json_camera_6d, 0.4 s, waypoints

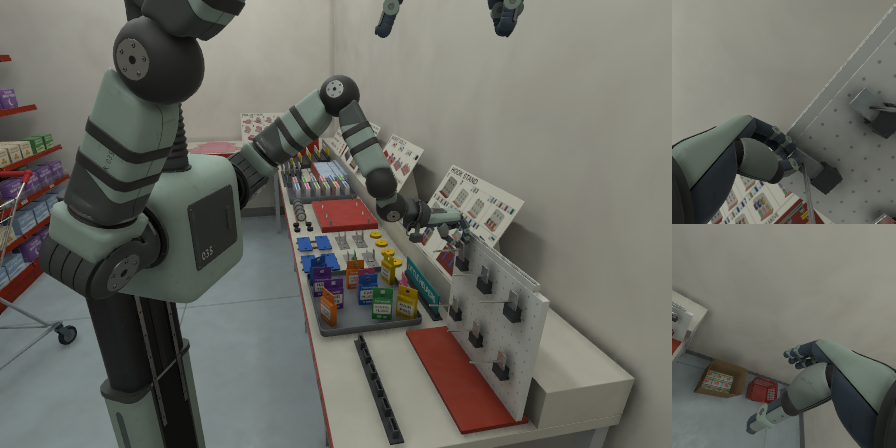R 90 -170 334, 0 93 38, 96 11 -26, 81, tips 13 -10 103, 18 89 104, 3 89 105, -11 90 102. L 302 42 950, 53 74 41, -83 56 6, 5, tips 13 -29 104, 20 -47 105, 5 -47 105, -9 -36 47. Base. Camera 1523, 0 -93 -38
{"right": {"position": [0.090, -0.170, 0.334], "rotation": [0.281, -0.363, 0.888, 0.960, 0.105, -0.261], "gripper": 0.081, "thumb": [0.013, -0.010, 0.103], "index": [0.018, 0.089, 0.104], "middle": [0.003, 0.089, 0.105], "ring": [-0.011, 0.090, 0.102]}, "left": {"position": [0.302, 0.042, 0.950], "rotation": [0.186, 0.374, -0.908, -0.827, 0.560, 0.061], "gripper": 0.005, "thumb": [0.013, -0.029, 0.104], "index": [0.020, -0.047, 0.105], "middle": [0.005, -0.047, 0.105], "ring": [-0.009, -0.036, 0.047]}, "base": [0.000, 0.000, 0.000]}

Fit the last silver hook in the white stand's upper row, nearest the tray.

{"right": {"position": [0.090, -0.171, 0.334], "rotation": [0.281, -0.363, 0.888, 0.960, 0.104, -0.261], "gripper": 0.081, "thumb": [0.013, -0.010, 0.103], "index": [0.018, 0.089, 0.104], "middle": [0.003, 0.089, 0.105], "ring": [-0.011, 0.090, 0.102]}, "left": {"position": [0.307, 0.036, 0.949], "rotation": [0.185, 0.365, -0.912, -0.702, 0.699, 0.137], "gripper": 0.006, "thumb": [0.013, -0.030, 0.104], "index": [0.020, -0.049, 0.106], "middle": [0.004, -0.049, 0.105], "ring": [-0.009, -0.035, 0.051]}, "base": [0.000, 0.000, 0.000]}
